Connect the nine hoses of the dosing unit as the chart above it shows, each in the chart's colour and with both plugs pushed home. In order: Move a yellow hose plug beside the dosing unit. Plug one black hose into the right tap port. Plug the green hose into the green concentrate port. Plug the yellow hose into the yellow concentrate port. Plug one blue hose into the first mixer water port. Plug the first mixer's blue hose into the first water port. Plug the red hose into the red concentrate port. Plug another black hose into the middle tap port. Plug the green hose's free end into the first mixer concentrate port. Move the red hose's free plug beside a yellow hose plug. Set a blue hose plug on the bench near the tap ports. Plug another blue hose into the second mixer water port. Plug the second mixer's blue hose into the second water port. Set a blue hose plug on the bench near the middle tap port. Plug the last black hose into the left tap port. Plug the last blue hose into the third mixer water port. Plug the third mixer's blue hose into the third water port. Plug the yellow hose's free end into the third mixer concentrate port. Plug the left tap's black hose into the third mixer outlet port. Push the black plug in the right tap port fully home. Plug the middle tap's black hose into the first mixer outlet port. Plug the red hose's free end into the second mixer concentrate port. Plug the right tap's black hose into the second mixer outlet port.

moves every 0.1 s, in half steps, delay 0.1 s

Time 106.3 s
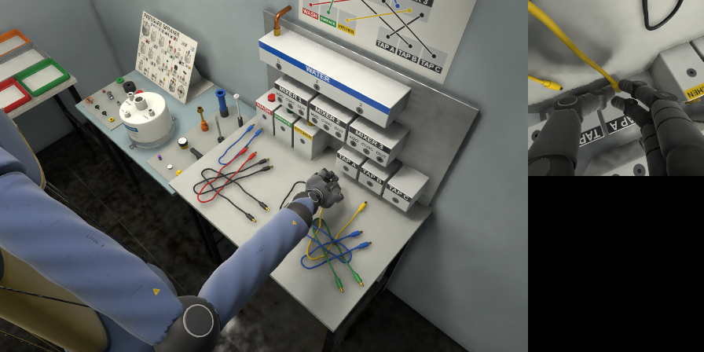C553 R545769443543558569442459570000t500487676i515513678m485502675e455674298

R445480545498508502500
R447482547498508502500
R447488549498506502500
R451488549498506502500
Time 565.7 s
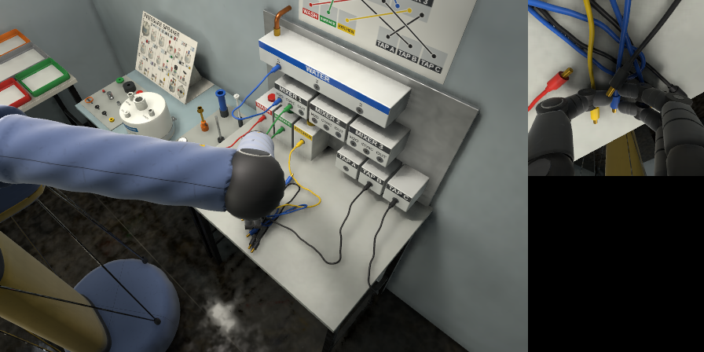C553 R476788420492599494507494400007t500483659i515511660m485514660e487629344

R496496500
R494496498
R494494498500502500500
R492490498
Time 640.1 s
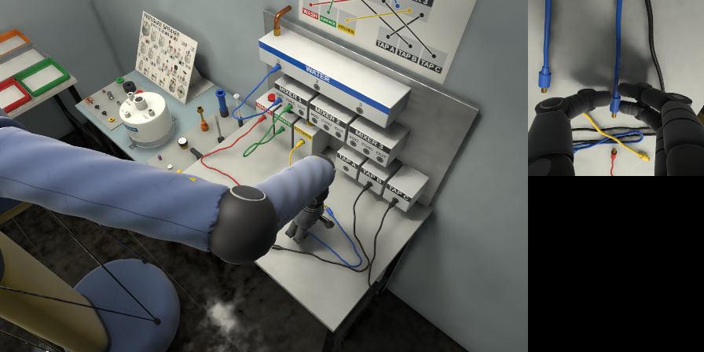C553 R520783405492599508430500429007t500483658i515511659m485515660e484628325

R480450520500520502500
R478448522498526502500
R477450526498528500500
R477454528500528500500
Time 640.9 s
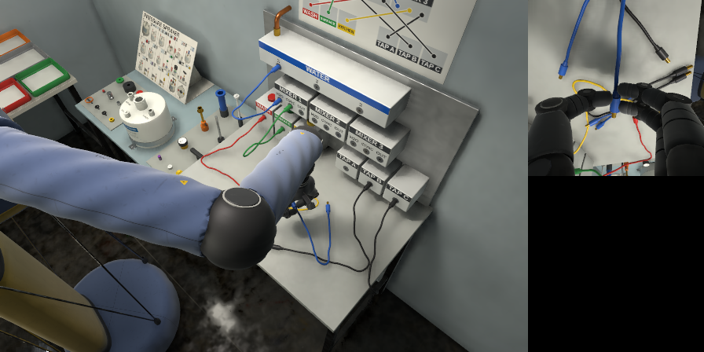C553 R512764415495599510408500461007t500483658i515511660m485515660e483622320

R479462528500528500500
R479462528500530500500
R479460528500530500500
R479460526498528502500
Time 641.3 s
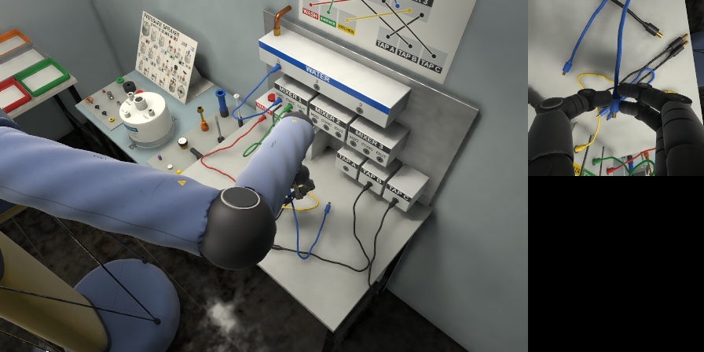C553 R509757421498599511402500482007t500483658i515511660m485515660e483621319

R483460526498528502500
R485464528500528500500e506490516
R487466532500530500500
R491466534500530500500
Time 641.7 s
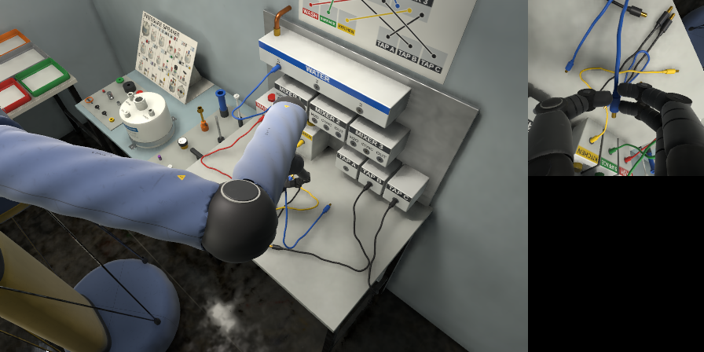C553 R506749427500599511400500503007t500483658i515511660m485515660e484619321

R493468536500528500500
R497470540500528500500
R499474540500530500500
R503478540500530500500
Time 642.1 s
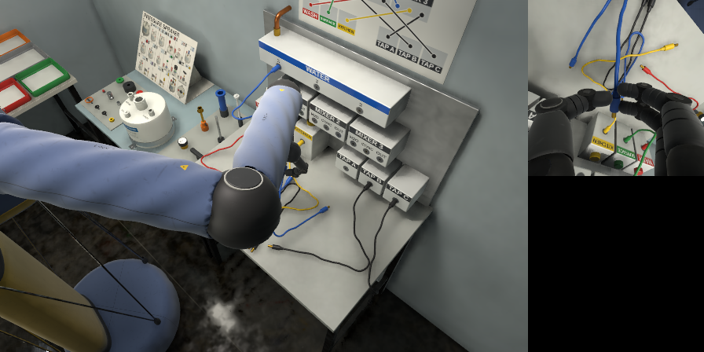C553 R505743435502599511403500525007t500483658i515511660m485515660e485618326

R505480542500528500500
R507480544500528500500
R509480546500528498500
R509480548500530498500
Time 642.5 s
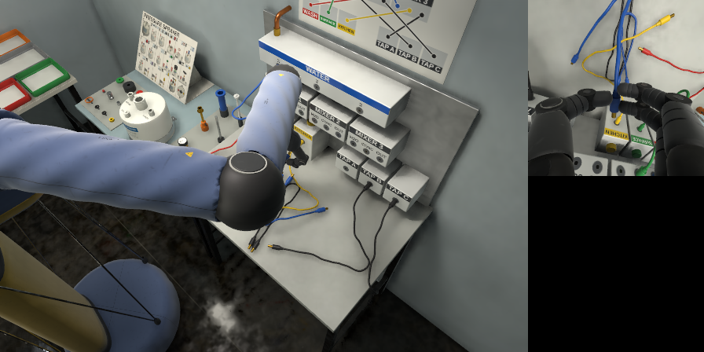C553 R507739444505599511411499545007t500483658i515511660m485515660e487618333

R507480544500530498500e509496548
R507482538500526498500
R507482532500520498500
R504486524500514500500
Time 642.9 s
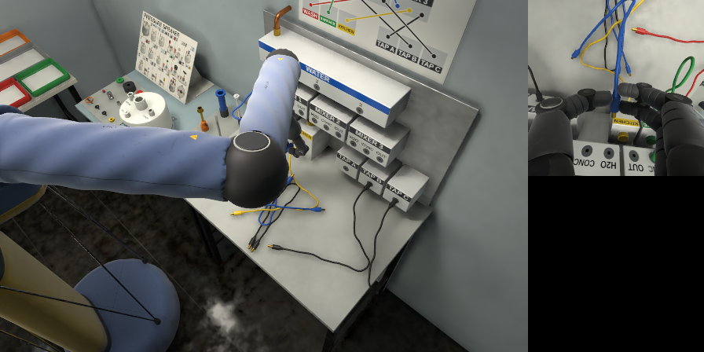C553 R509736453508599510422500562007t500483658i515511660m485515660e489617342

R502490516500510500500
R498494510500506500500
hold
hold
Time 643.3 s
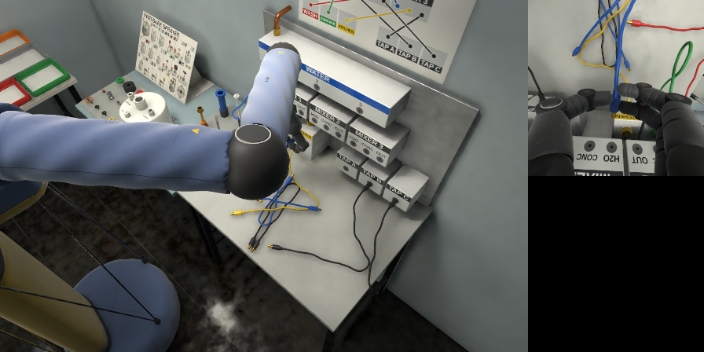C553 R510735456508599509426500567007t500483658i515511660m485515660e489617346

R498496500
hold
hold
hold
hold
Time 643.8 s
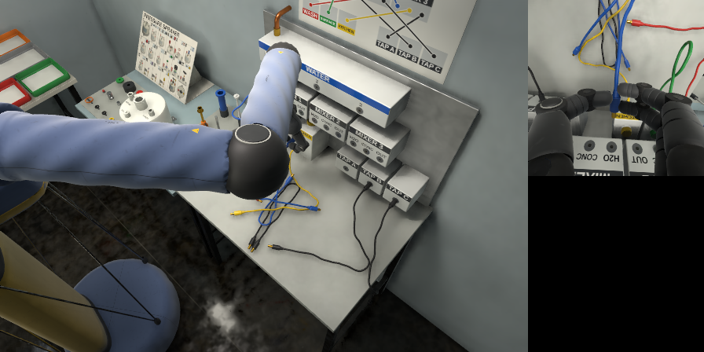C553 R510735456508599509426500567007t500483658i515511660m485515660e489618346

hold
hold
hold
hold
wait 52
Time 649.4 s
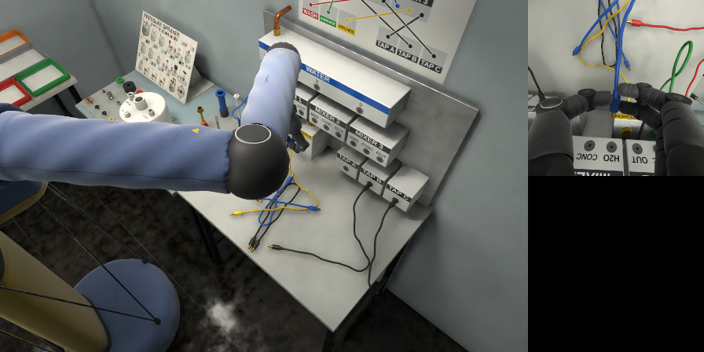C553 R510735456508599509426500567007t500483658i515511660m485515660e489618346

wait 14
Rt500505498i500495498m500495498
Rt500503499i500497499m500497499
hold
hold
hold
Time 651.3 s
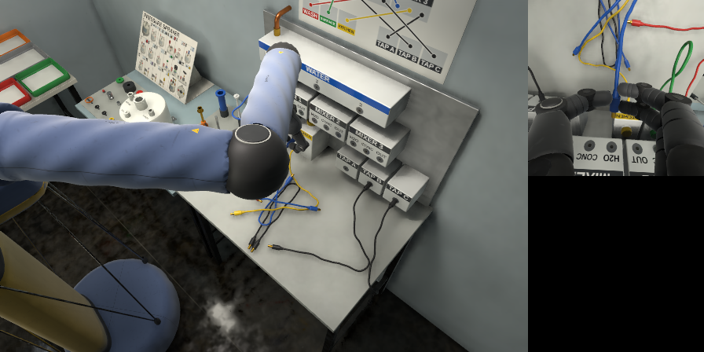C553 R510735456508599509426500567007t500483658i515511660m485515660e489617346

hold
hold
hold
Rt500505498i500496498m500496498
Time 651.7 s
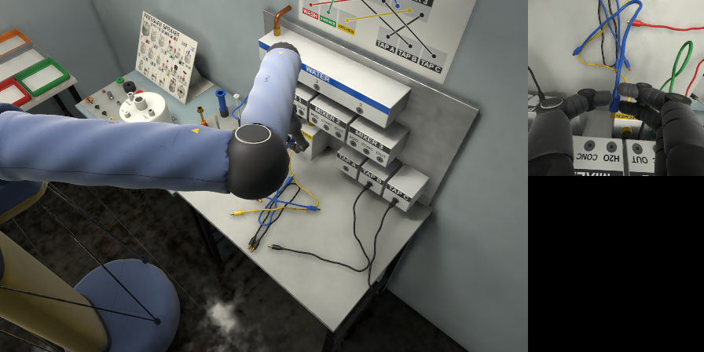C553 R510735456508599509426500567007t500483658i515511660m485514660e489617346

hold
R498496504t500506498i500495498m500495498
R504498510
R512498518t500506497i500493497m500494498
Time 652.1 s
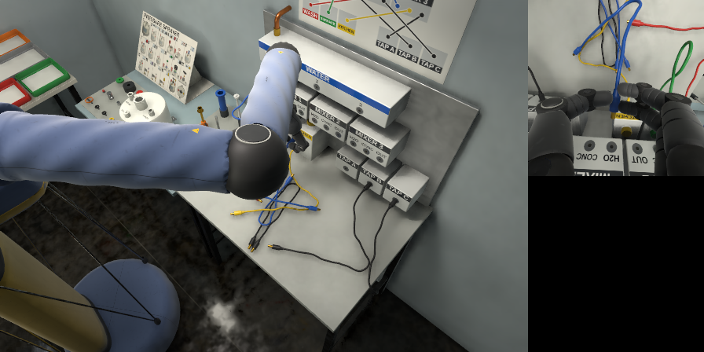C553 R510735457508599509426500567006t500484658i515511660m485515660e489618347

R518500524t500507496i500493496m500493497
R521500530
R521500532t500508495i500492495m500492496
R523498530500498498500
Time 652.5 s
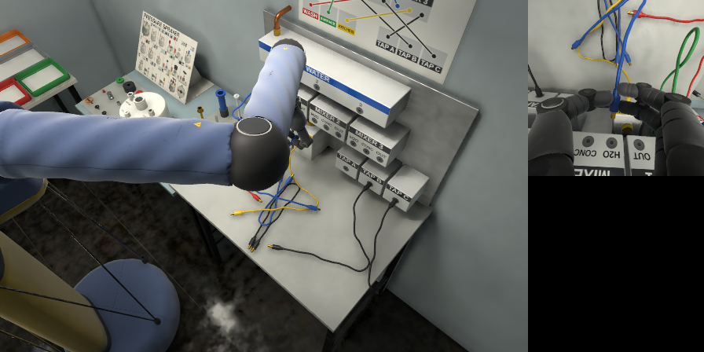C553 R514736461508599509426500567006t500484659i515511661m485514660e490618352

R525498530
R525496530
R523498530e501500538
R521498528502498498500
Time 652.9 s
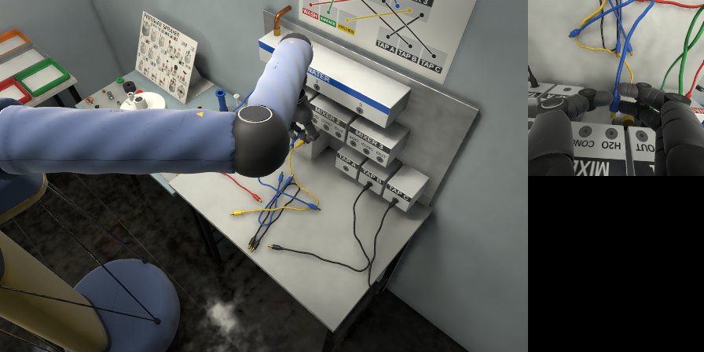C553 R520736468508599509425500566006t500484659i515511661m485514660e490619359

R516498522
R508498514
hold
hold
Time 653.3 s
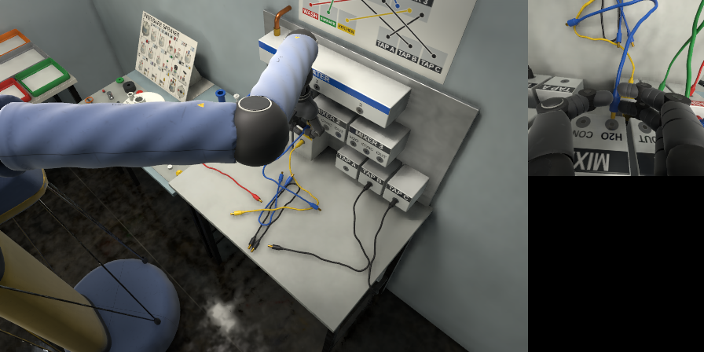C553 R524737472508599510424500565006t500484659i515511661m485514660e490619364

hold
R500496502
R502496504
R504498506
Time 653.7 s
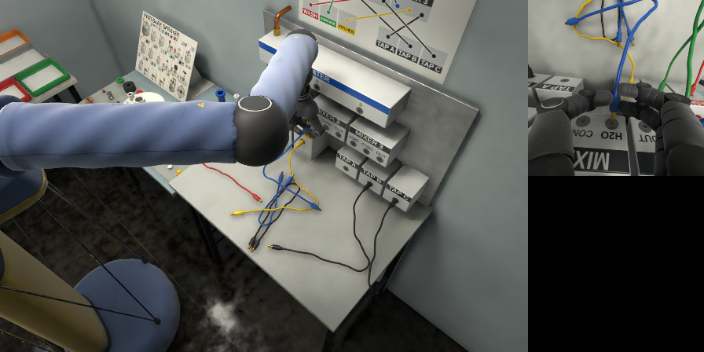C553 R524737473509599510424500565006t500484659i515511661m485514660e490619364

R506498508
R504498506498502500500
R502498506
R498496504500500500500
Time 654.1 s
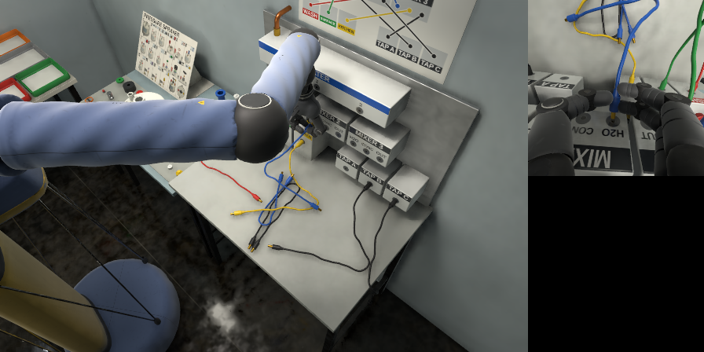C553 R526737474508599509425500566006t500484659i515511661m485514660e490619367

hold
hold
R498496500
hold
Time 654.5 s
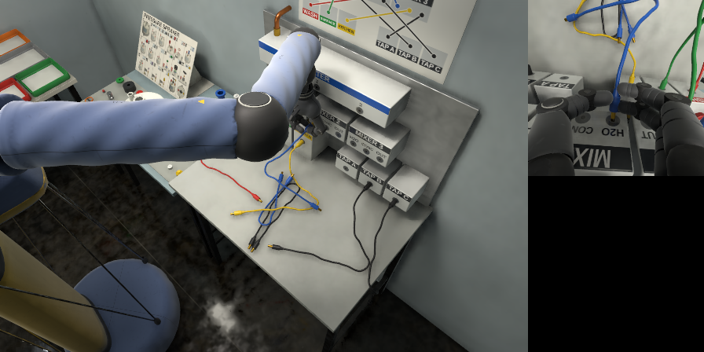C553 R526737474508599510425500566006t500484659i515511661m485514660e490619367

hold
hold
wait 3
R496498504
hold
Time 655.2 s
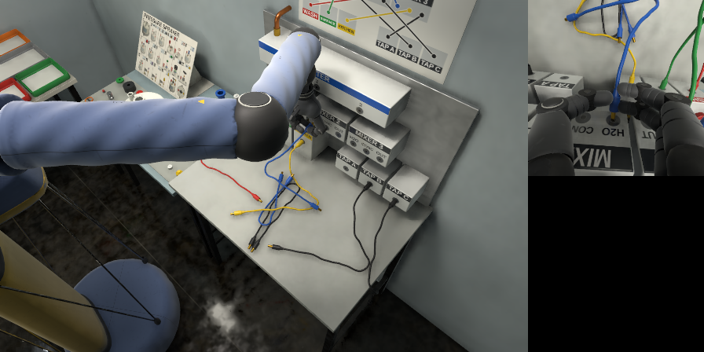C553 R526737474508599510425500566006t500484659i515511661m485514660e490619367

R498498504
R500496504
hold
R500494506
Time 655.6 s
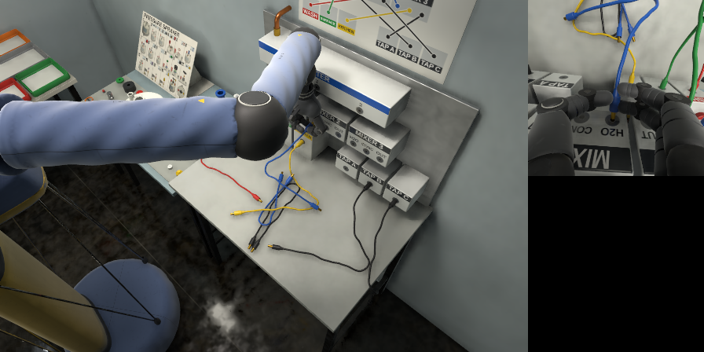C553 R526737475508599509425500566006t500484658i515511661m485514660e490619368

R502496506
R498496500
R498498502
hold
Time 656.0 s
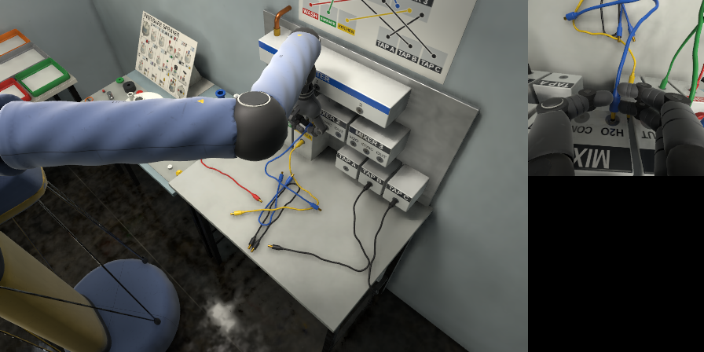C553 R526737475508599510425500566006t500484658i515511661m485514660e490619368

hold
hold
hold
hold
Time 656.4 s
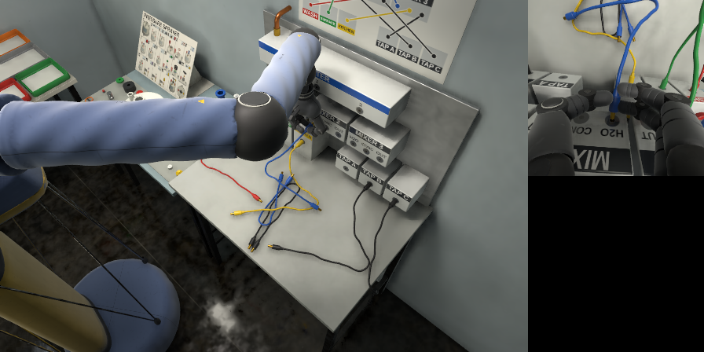C553 R526738475508599510425500566006t500484658i515511661m485514660e490620368

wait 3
R496496502
R496494500
R496492498
R496490500
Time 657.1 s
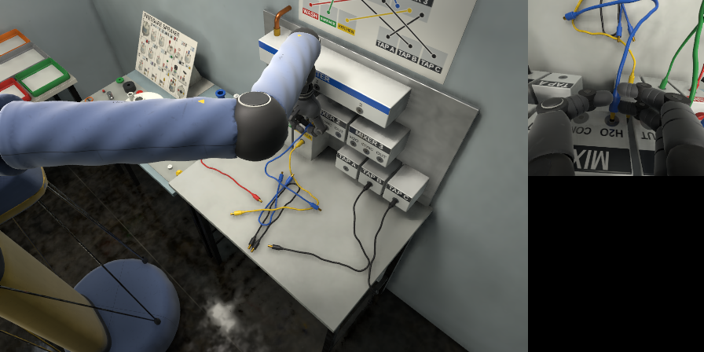C553 R526738475508599510425500566006t500484658i515511661m485514660e490620368

R496490500
R496492500
hold
hold
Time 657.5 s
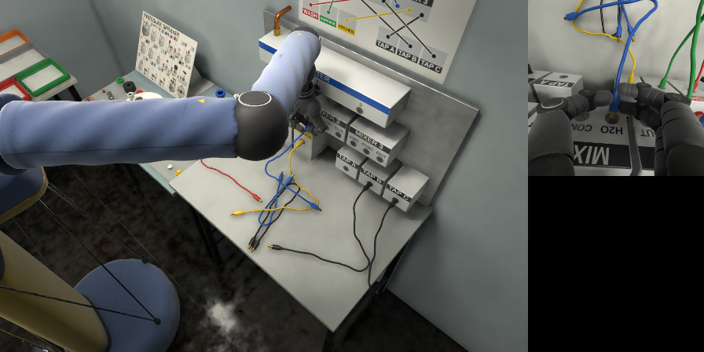C553 R526736475508599510425500566006t500484658i515511661m485514660e490619368

hold
hold
R498498500
R498500500
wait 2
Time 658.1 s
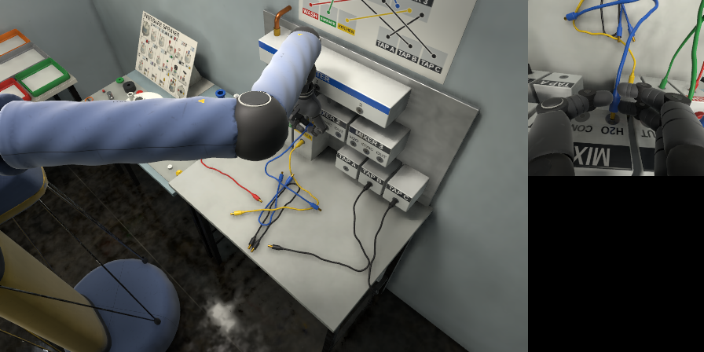C553 R526737475508599510425500566006t500484658i515511661m485514660e490619368

hold
R498498500
R500498502
R500496504
R500494504
R502496504
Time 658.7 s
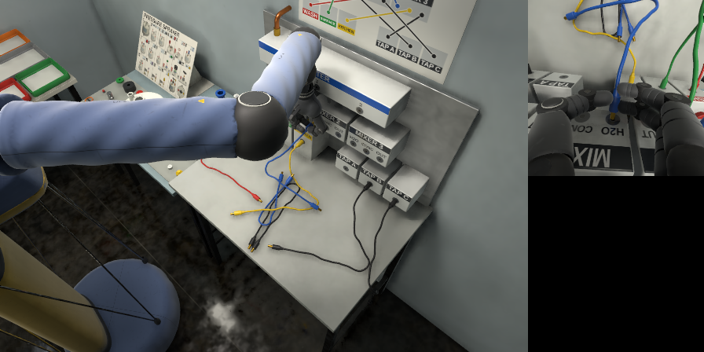C553 R527737475508599510425500566006t500484658i515511661m485514660e490619368

R502496504
R502494504
hold
R504492506
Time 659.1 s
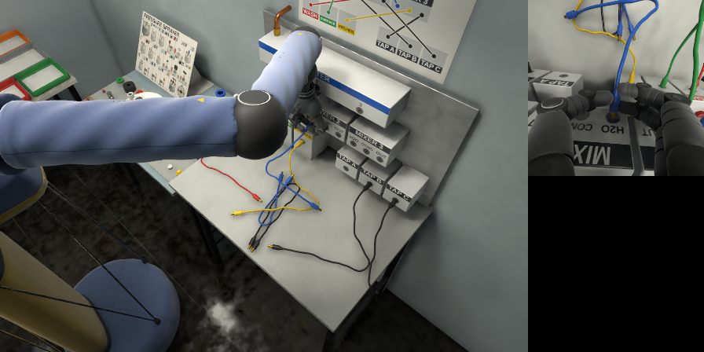C553 R527737476508599510425500566006t500484658i515511661m485514660e490619369

R498498500
hold
hold
hold
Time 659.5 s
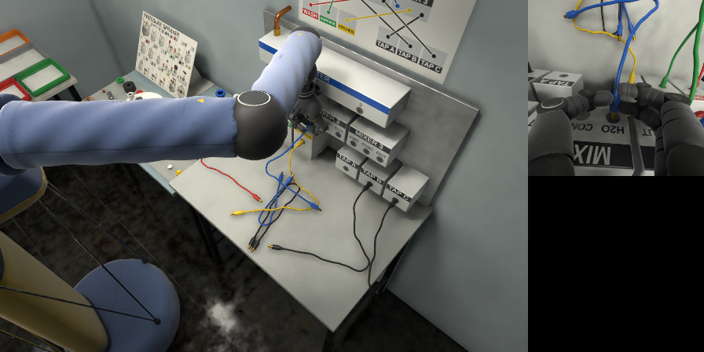C553 R527737476508599510425500566006t500484658i515511661m485514660e490619368

hold
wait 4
R500496502
R500494502
R498492502
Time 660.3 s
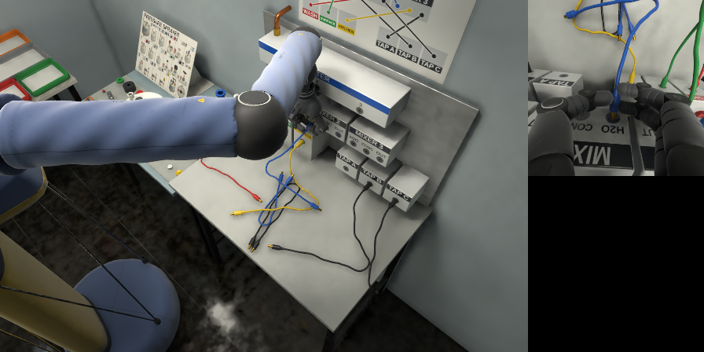C553 R527737476508599510425500566006t500484658i515511661m485514660e490619368

R500490502
hold
R498490502
R498490502
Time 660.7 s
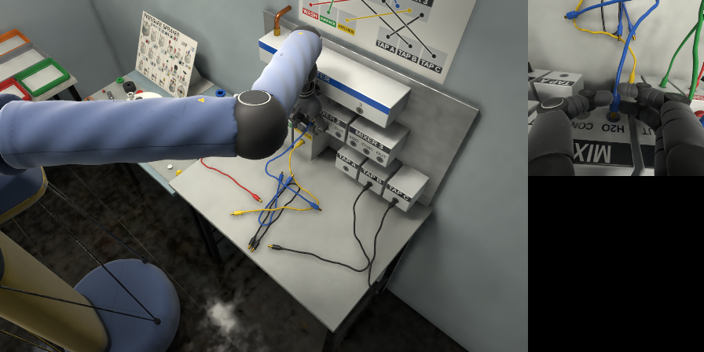C553 R527736476508599509425500566006t500484658i515510660m485514660e490619368

R500490502
R500488502
hold
hold
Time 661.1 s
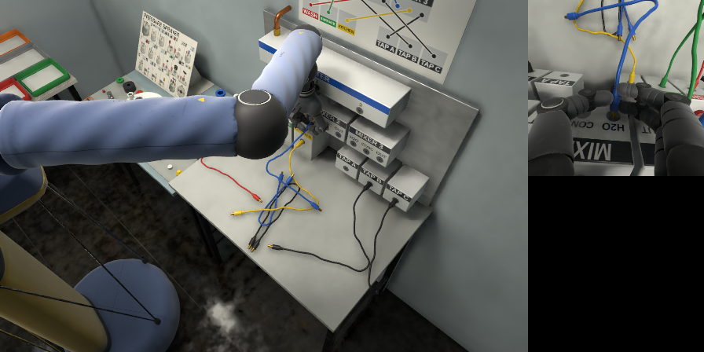C553 R527736476508599509425500566006t500484658i515510660m485514660e490619368

hold
hold
hold
hold
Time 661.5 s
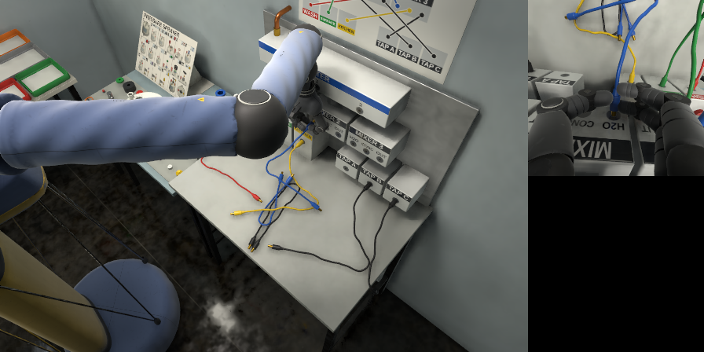C553 R527736476508599509425500566005t500484659i515510660m485514660e490619368

hold
hold
hold
R498494504
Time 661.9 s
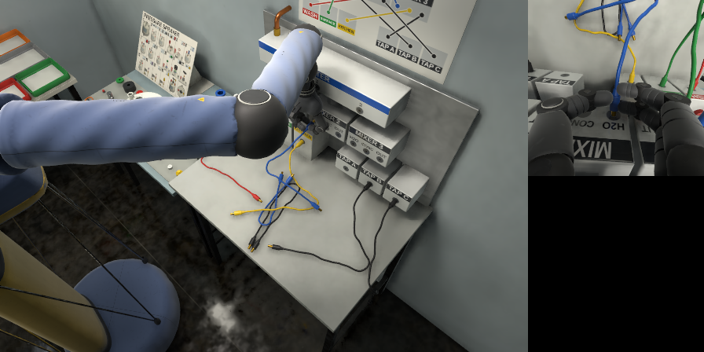C553 R527736476508599509425500566005t500484659i515510660m485514660e490619368

R500496504
hold
hold
hold
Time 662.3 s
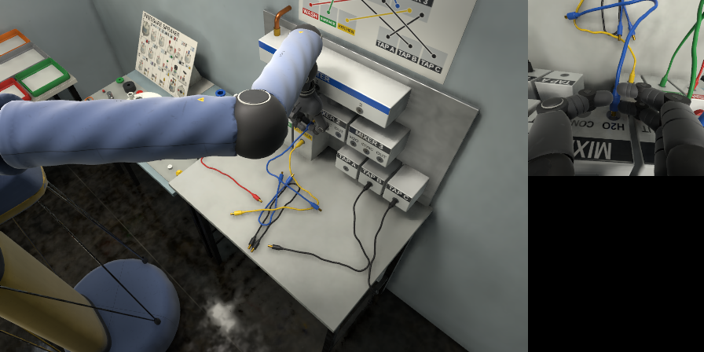C553 R527736476508599509425500566005t500484659i515510660m485514660e490619369

R500496504
hold
hold
hold
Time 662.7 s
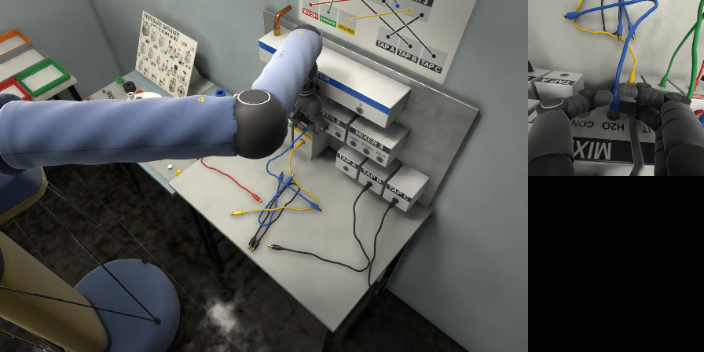C553 R527736476508599510425500566005t500484659i515510660m485514660e490619369

R500496502
hold
hold
hold
R500496504
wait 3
R500494504
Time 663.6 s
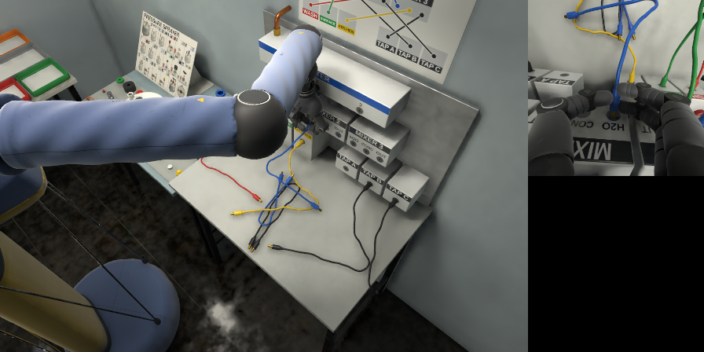C553 R527736476508599510425500566005t500484659i515510660m485513660e490619369

hold
R502492504
hold
R502490506
hold
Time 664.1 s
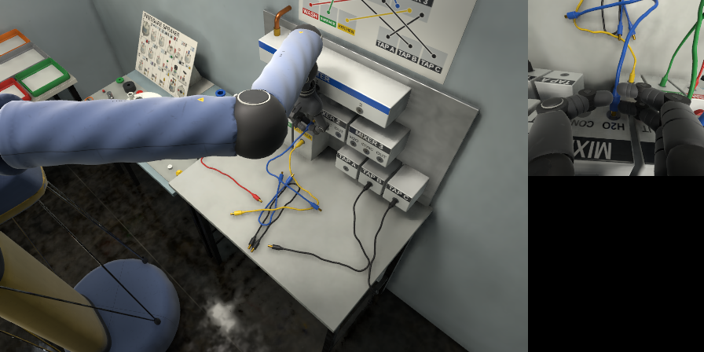C553 R528736476508599509425500566005t500484659i515510660m485514660e490619369

R500490504
R500490504
hold
R502492506
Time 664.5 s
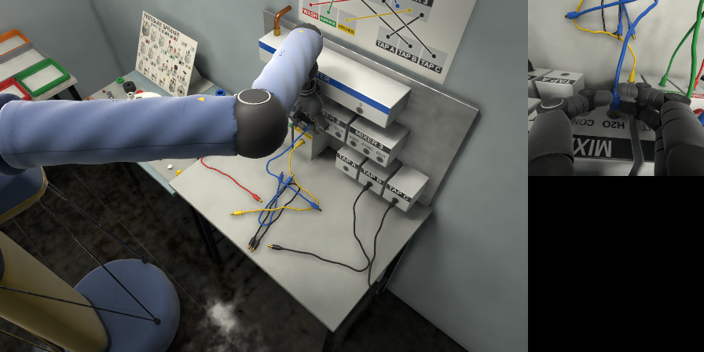C553 R528735476508599509425500566006t500484659i515510660m485514660e490619369

hold
hold
hold
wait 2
R496496500
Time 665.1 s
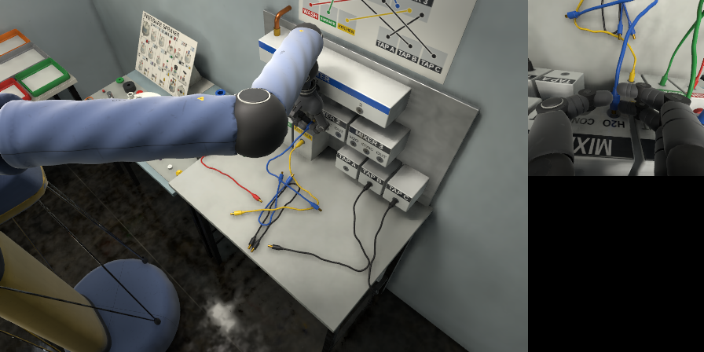C553 R528735476508599509425500566005t500484659i515510660m485513660e490619369

R496496502
R496496500
R494498500
hold
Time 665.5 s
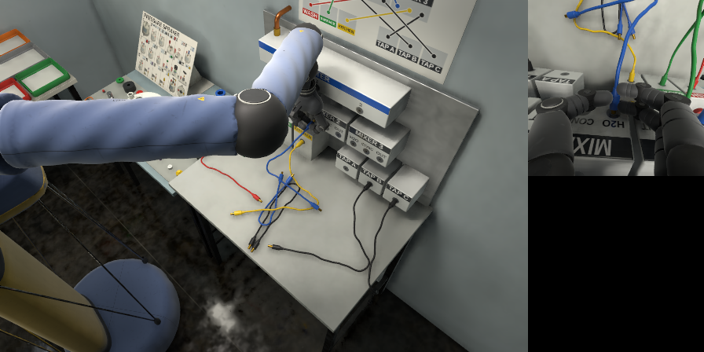C553 R528735476508599510425500566005t500484659i515510660m485513660e490619369

R496500500
hold
hold
hold
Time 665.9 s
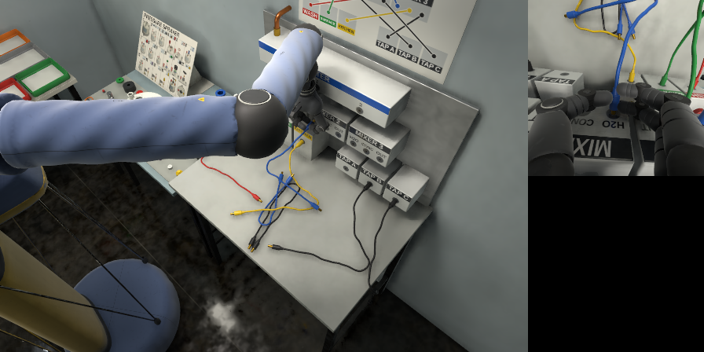C553 R528735476508599510425500566005t500483659i515510660m485513660e490619369

hold
hold
Rt500512494i500491496m500491496
Rt500513493m500490495
Ri500490495
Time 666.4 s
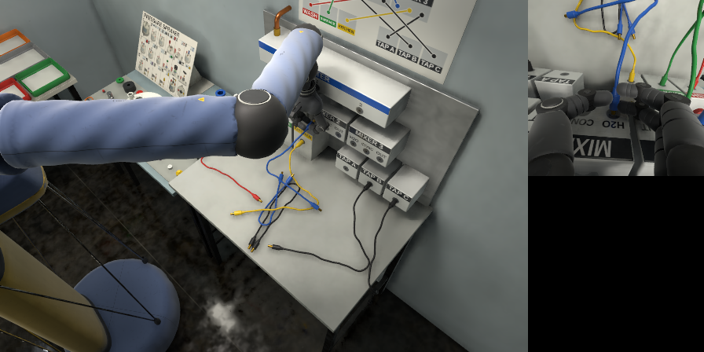C553 R528735476508599510425500566005t500484659i515510660m485513660e490619369

hold
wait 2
R500498502
R502496504
R504496506
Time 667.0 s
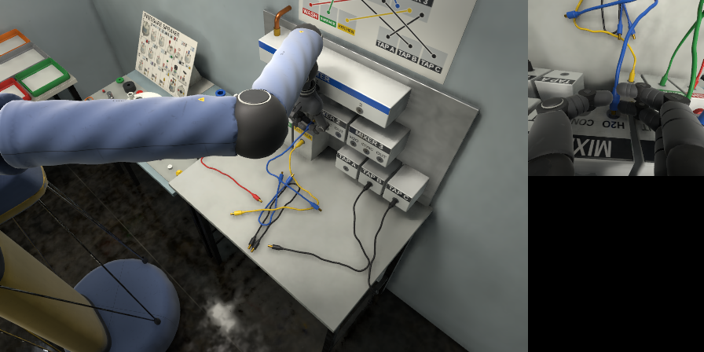C553 R528736476508599510425500566005t500484659i515510660m485513660e490619369

R504496508
hold
hold
R504494506
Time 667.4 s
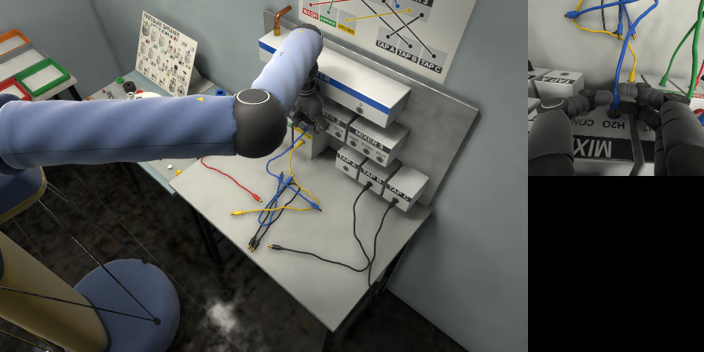C553 R528736476508599509425500566005t500484659i515510660m485513660e490619369

hold
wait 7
R498496502t500511493i500491495m500491496
R500494504t500510494m500492496
Ri500492495
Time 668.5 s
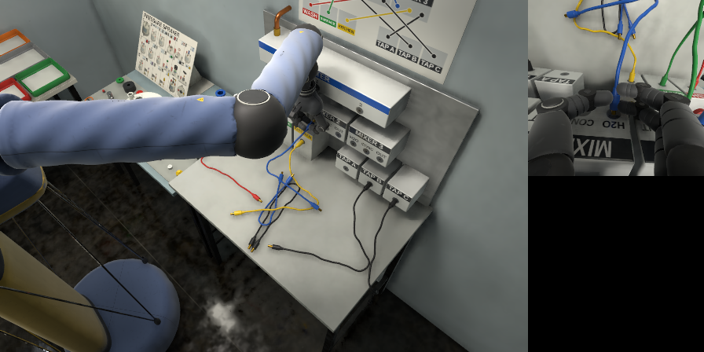C553 R528736476508599510425500566005t500484659i515510660m485513660e490619369

Rt500509495i500493496m500493497
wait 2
Rm500494497
hold
Rt500508495
R500492502
hold
